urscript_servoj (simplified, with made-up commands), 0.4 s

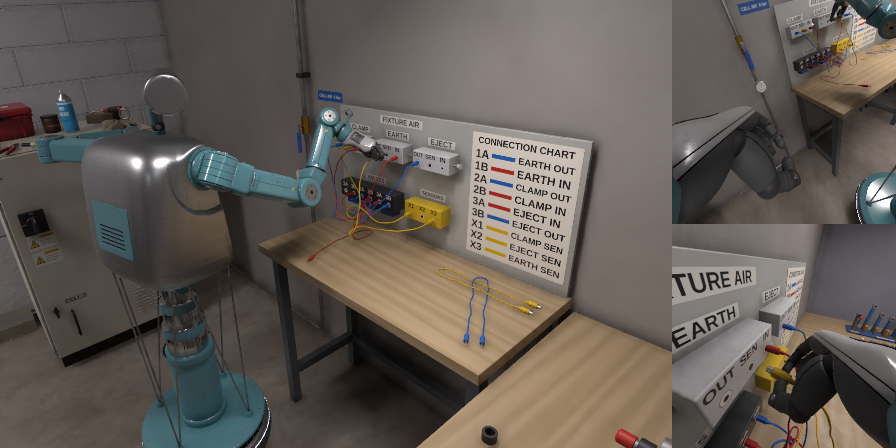R joints 63 13 -10 85 -32 -113 95, 620 -405 315, 55 -16 -82, -25 -97 2, 3, tips 18 33 106, 18 58 108, 7 45 63. L joints 95 111 -92 127 120 -54 -12, 311 353 230, -18 -38 -91, -91 42 0, 8, tips 18 -30 107, 18 -63 108, 6 -43 74. Torso joints 318. Base. Camera -737 -1224 790, 73 55 -41, 58 -81 -6
right: servoj([1.0968, 0.2295, -0.1767, 1.4757, -0.5511, -1.9735, 1.6514])
right: rq_move(246)
right: set_thumb([0.018, 0.033, 0.106])
right: set_index([0.018, 0.058, 0.108])
right: set_middle([0.007, 0.045, 0.063])
left: servoj([1.6610, 1.9317, -1.6111, 2.2079, 2.0986, -0.9499, -0.2119])
left: rq_move(234)
left: set_thumb([0.018, -0.030, 0.107])
left: set_index([0.018, -0.063, 0.108])
left: set_middle([0.006, -0.043, 0.074])
set_torso([0.318])
set_base([0.000, 0.000, 0.0000])

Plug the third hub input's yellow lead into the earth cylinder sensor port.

right: servoj([1.1074, 0.2378, -0.1622, 1.4425, -0.5069, -1.9288, 1.6102])
right: rq_move(255)
right: set_thumb([0.019, 0.036, 0.106])
right: set_index([0.019, 0.053, 0.105])
left: rq_move(233)
left: set_thumb([0.017, -0.030, 0.107])
left: set_middle([0.007, -0.043, 0.074])
